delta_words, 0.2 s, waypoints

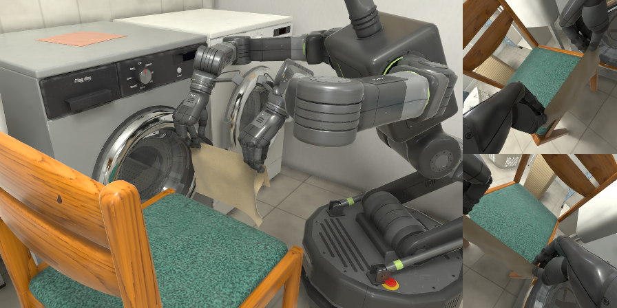R -92 434 912, 5 99 9, -56 10 -82, 0, tips 15 36 124, 23 49 125, 4 50 126, -12 47 122, -27 48 109. L 62 435 797, 9 99 5, 85 -10 52, 0, tips 15 -34 124, 18 -49 125, 4 -44 124, -12 -47 122, -28 -64 109. Camera 1065, 0 46 89, 100 -1 0

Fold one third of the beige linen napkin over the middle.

R left 20 down 60 near 20 tipnear 2 ccw 3 tipleft 1t502520492i497488495m501494497r500500500l500500500 L left 20 down 60 near 30 ccw 1t502481493i502513495m501503499l500501500
